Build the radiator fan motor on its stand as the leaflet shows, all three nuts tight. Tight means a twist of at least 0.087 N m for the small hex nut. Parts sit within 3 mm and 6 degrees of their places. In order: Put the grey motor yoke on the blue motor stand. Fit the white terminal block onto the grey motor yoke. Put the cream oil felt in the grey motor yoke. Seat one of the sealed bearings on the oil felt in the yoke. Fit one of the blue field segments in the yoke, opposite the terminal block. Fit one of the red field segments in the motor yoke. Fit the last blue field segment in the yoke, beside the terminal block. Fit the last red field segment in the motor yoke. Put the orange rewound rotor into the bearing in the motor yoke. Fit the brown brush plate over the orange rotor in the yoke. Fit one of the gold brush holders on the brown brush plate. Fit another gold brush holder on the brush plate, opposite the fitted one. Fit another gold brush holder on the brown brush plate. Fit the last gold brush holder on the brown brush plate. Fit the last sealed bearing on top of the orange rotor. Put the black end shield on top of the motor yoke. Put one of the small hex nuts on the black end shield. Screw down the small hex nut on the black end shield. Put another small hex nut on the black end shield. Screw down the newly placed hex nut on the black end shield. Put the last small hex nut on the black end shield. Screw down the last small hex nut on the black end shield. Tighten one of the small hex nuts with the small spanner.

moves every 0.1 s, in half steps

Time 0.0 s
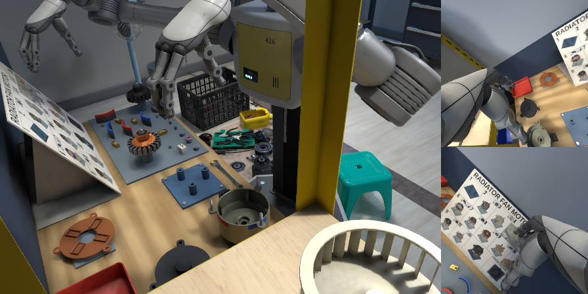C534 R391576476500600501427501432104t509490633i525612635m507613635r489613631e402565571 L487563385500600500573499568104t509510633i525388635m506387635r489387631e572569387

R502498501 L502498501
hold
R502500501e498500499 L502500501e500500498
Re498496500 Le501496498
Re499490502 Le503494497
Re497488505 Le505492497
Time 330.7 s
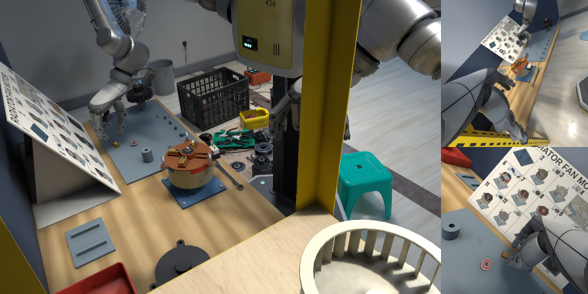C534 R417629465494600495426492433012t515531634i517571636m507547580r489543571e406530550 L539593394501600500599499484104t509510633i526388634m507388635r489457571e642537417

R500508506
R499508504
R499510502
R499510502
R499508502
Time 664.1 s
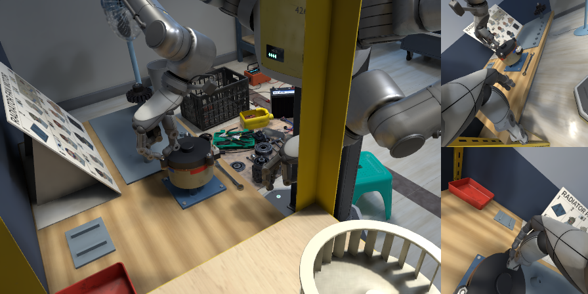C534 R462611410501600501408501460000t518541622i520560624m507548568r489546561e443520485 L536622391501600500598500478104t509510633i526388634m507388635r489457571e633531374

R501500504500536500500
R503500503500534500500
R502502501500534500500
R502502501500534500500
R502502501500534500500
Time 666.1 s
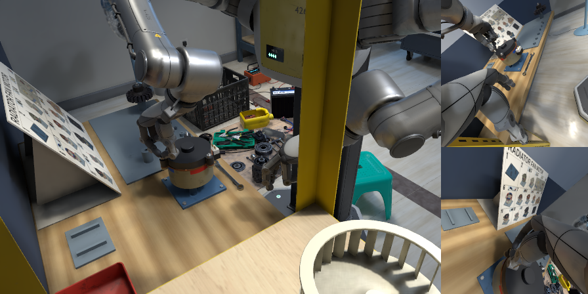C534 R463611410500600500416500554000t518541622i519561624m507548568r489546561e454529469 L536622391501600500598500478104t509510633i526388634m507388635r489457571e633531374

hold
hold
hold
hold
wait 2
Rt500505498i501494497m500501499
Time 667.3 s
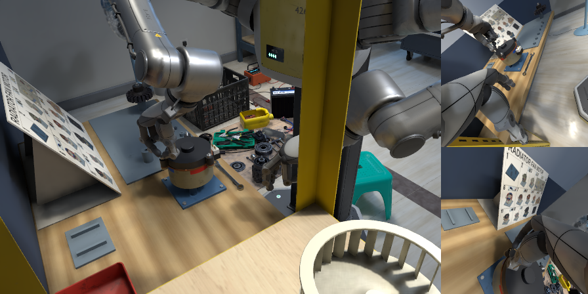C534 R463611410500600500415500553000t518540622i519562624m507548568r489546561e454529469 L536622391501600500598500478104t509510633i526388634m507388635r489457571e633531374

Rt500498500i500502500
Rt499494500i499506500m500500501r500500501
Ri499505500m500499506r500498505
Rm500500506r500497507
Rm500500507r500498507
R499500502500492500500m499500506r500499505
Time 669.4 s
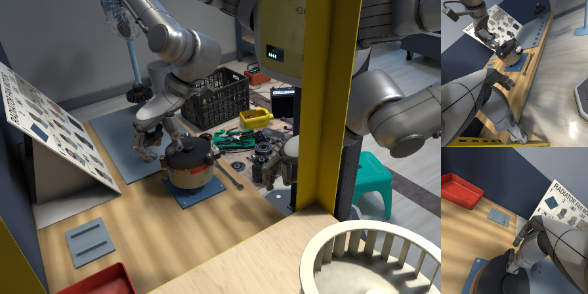C534 R462611410500600501404501470007t517534622i518568624m507547580r489544571e444522483 L536622391500600500598500478104t509510633i526388634m507388635r489457571e633531374

R501498504500464500500
R499498502500464500500
R499498502500466500500
R499498504498466499500
R499498502498466499500
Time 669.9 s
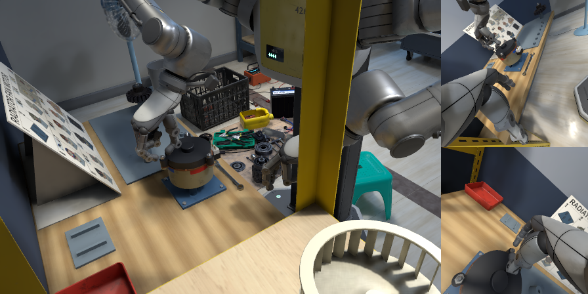C534 R463611409500600501420500440007t517534622i518568624m507547580r489544571e439521490 L536622391500600500598500478104t509510633i526388634m507388635r489457571e633531374

R499500502500466500500
R499500502500466500500
R500500502500466498500
R500498502498466499500e484504525
R501498504498466499500e485504524
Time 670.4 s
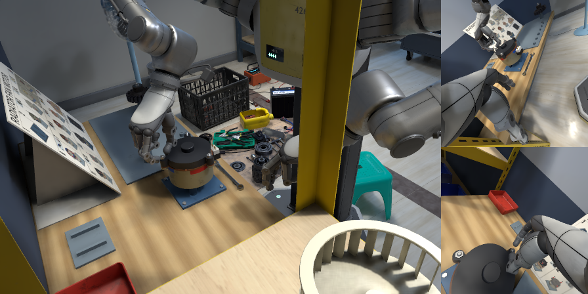C534 R463612409499600501444501417007t517534622i518568624m507547580r489544571e434522497 L535622391500600500598500478104t509510633i526388634m507388635r489457571e633531374

R501496504500468498500e483510523
R501498504500470500500e483516523
R500500502500468500500e484516520
R500500502500468498500e484516520
R499496502498470499500
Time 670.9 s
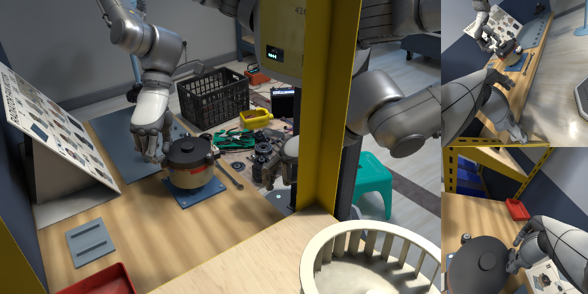C534 R463611409499600501471501404007t517534622i518568624m507547580r489544571e430525503 L536622391500600500598500478104t509510633i526388634m507388635r489457571e633531374

R499498502498472499500
R499498502500472498500
R500498502500474500500
R500500502500482500500
R500498502500492498500
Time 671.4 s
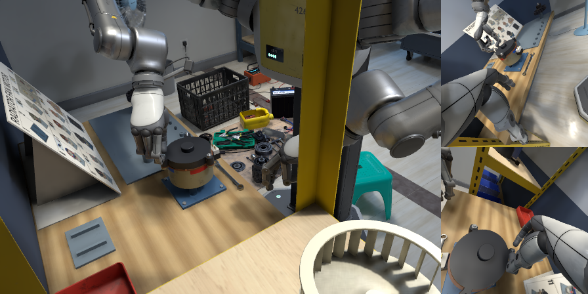C534 R463611409499600501495501400007t517534622i518568624m507547580r489544571e427529507 L535622391501600500598500478104t509510633i526388634m507388635r489457571e633531374

hold
hold
R499500504t500501500i500499500
Rt500504500i500496500
Rt501505500i500495500
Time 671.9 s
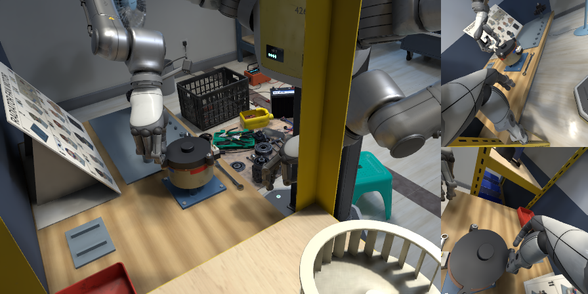C534 R463611409500600501496501400005t517535622i518567624m507547580r489544571e426530507 L536622391501600500598500478104t509510633i526388634m507388635r489457571e633531374

Rt501505500i501494500
Rt501505500i501494500
Rt501505500i501494500
Rt500501500i500494500
Rt500503499i500497498
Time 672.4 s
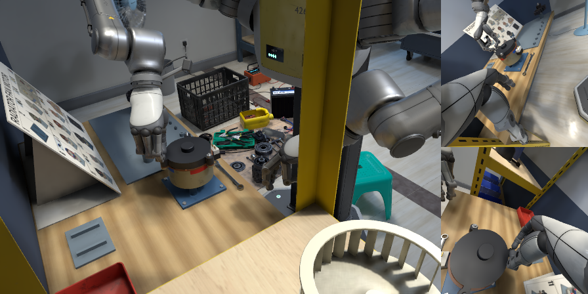C534 R463611409500600501496501400000t518541623i519560625m507547580r489544571e426530507 L536622391500600500598500478104t509510633i526388634m507388635r489457571e633531374

Rt501505497i501495496m500500497r500500498
Rr500500497
Rt501506498m500500496r500500497
Rt501507498i501494497m500500497r500500497
Rt501507498m500500497r500500497
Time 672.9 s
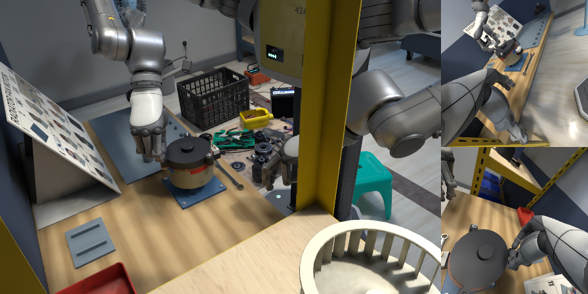C534 R463611409500600501496501400000t518540622i520560624m507547576r489544568e426530507 L535622391501600500598500478104t509510633i526388634m507388635r489457571e633531374

Rt501506498m500500497r500500497
hold
Rm500500497r500501497
R500500502500506500500
R500500502500518500500m500500497r500501497
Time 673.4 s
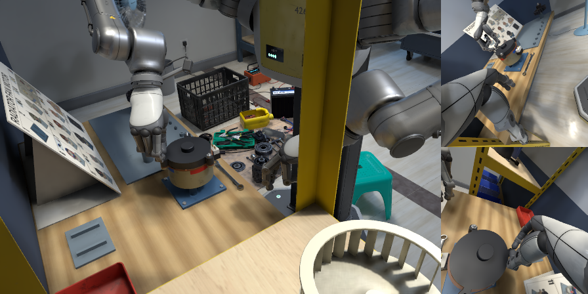C534 R463611409500600501492501400000t518540622i519560624m507547571r489545563e427529507 L535622391501600500598500478104t509510633i526388634m507388635r489457571e633531374

R501500504500526500500
R500500502500528500500m500501497r500501498
R500500502500528500500
R501500504500530502500
R501498504500532502500
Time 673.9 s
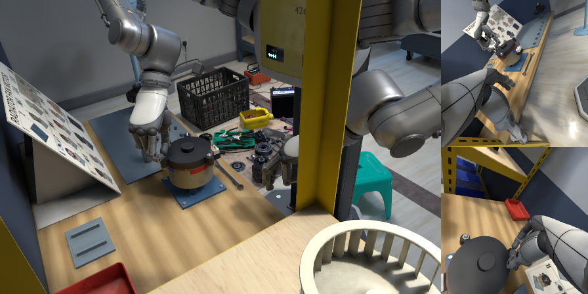C534 R463611409500600501465501406000t518540622i519560624m507548568r489546561e430525503 L536622391501600500598500478104t509510633i526388634m507388635r489457571e633531374

R503498503500532500500
R501498504500532500500
R501498504500532500500e519488470
R503500503500532502500
R503500503500534502500
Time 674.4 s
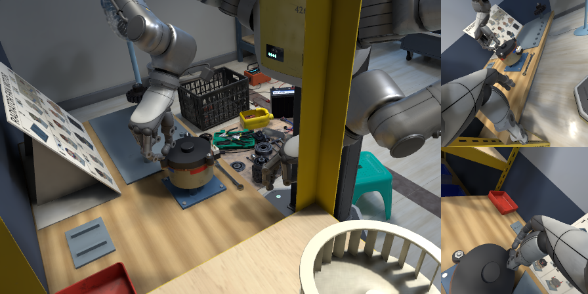C534 R463611409500600501438501421000t518541622i519560624m507548568r489546561e435521496 L536622391501600500598500478104t509510633i526388634m507388635r489457571e633531374

R503500503500534500500
R501500504500534500500
R501500504500534500500
R503500503500536502500
R503500503500536500500
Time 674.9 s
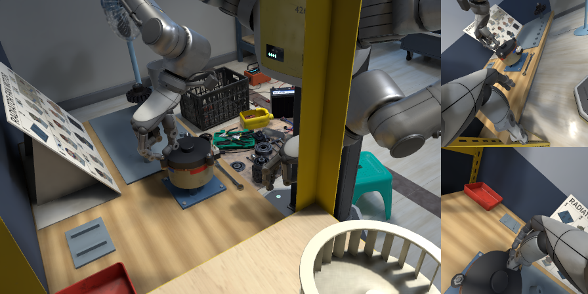C534 R462611410500600500415500447000t518541622i519560624m507548568r489546561e440520489 L536622391501600500598500478104t509510633i526388634m507388635r489457571e633531374

R503500503500534500500
R503500503502534500500
R503500503502534500500
R503500503500534500500
R503500503500536500500
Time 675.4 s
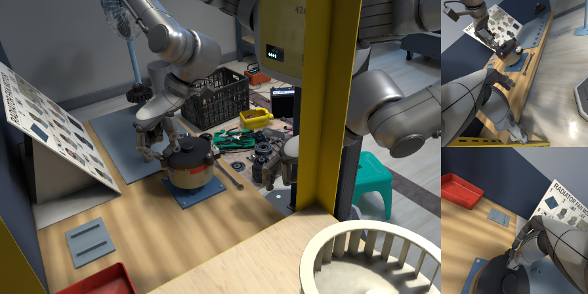C534 R462611410501600500403501477000t518541622i519560624m507548568r489546561e445521482 L535622391501600500598500478104t509510633i526388634m507388635r489457571e633531374

R503500503500536500500
R503500503500534500500
R503500503500532500500
R500500502500532500500
R502500501500532500500
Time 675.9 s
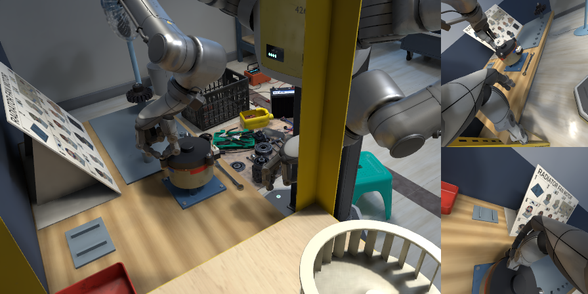C534 R462611410500600500400500509000t518541622i519560624m507548568r489546561e449524476 L536622391501600500598500478104t509510633i526388634m507388635r489457571e633531374

R502500501500532500500
R502500501500532500500
R502500501500532500500
R502500501500530498500
R503500503500528498500
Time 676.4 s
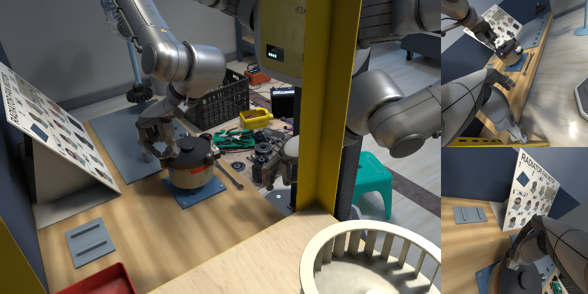C534 R463611410501600500408501538000t518541622i519561624m507548568r489546561e452527471 L535622391501600500598500478104t509510633i526388634m507388635r489457571e633531374

R502500501500528500500e515512484
R502500501500526500500
R502500501500518500500
R500500502500508500500
hold
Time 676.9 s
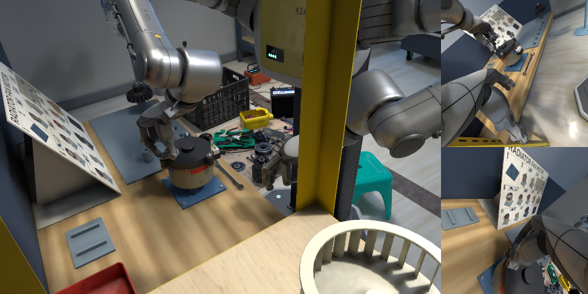C534 R463611410500600500415500553000t518541622i519561624m507548568r489546561e454529469 L536622391501600500598500478104t509510633i526388634m507388635r489457571e633531374

hold
hold
Rt500504498i500496498r500501500
Rt500501500i500499500r500501500
Rt500499500i500501500r500499500
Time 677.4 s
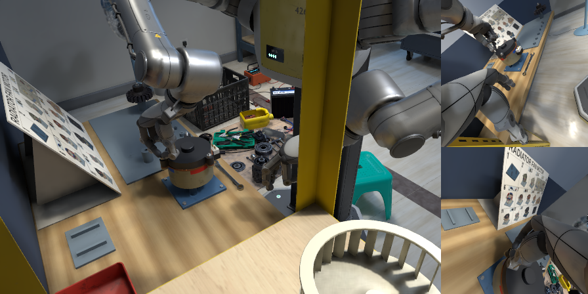C534 R463611410500600500415500553000t518541622i519561624m507548568r489546561e454529469 L536622391501600500598500478104t509510633i526388634m507388635r489457571e633531374

Rr500499500
Rt500498500i500501500
Ri500502500
Rt500496500i500504500
Rt499495500i499507500m500499504r500499503
Ri499505500m500499507r500499506
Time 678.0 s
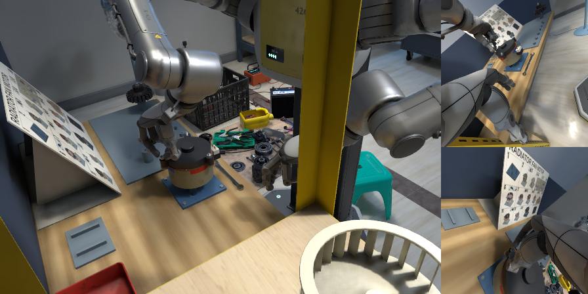C534 R463612410500600500415500553005t517536622i519567624m507547570r489545562e454529469 L536622391501600500598500478104t509510633i526388634m507388635r489457571e633531374

Ri499502500m500498508r500498507
R501498504500498500500m500500507r500499506
R499498504500488500500t500499500m500500505r500500505
R499498504500478500500r500500503
R499498504500472500500m500501502
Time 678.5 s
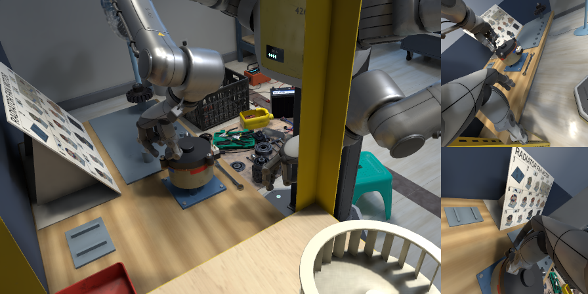C534 R463612410501600501410500543007t517534622i518568624m507546579r489543571e453528470 L536622391501600500598500478104t509510633i526388634m507388635r489457571e633531374

R499496502500472500500
R500498502500472498500
R500498502498470499500
R499498504498468500500
R501498504500468500500
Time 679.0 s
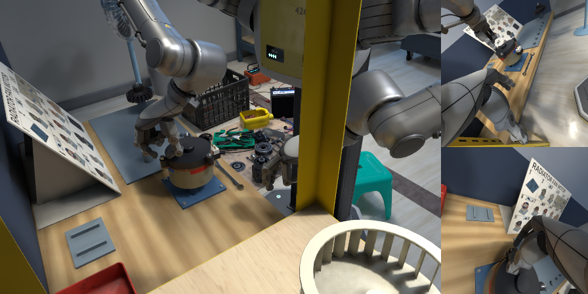C534 R463612410501600501401501515008t517534622i518568624m507547580r489543571e451525474 L536622391501600500598500478104t509510633i526388634m507388635r489457571e633531374

R501498504500468500500
R501498504500468500500
R499498504500466500500
R499498502498466500500
R499498504498466500500
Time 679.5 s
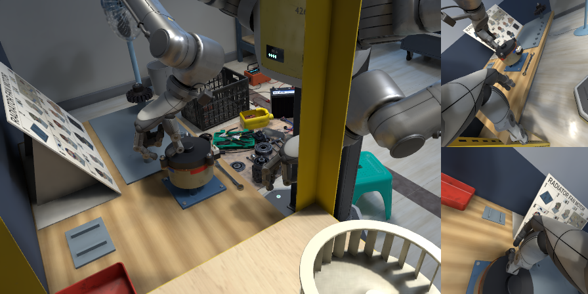C534 R463612410500600501401500483008t517534622i518568624m507547580r489543571e447522479 L536622391500600500598500478104t509510633i526388634m507388635r489457571e633531374

R499496504500466500500
R499498502500466500500
R499498502500466498500
R499498504500466498500
R501498504498466500500
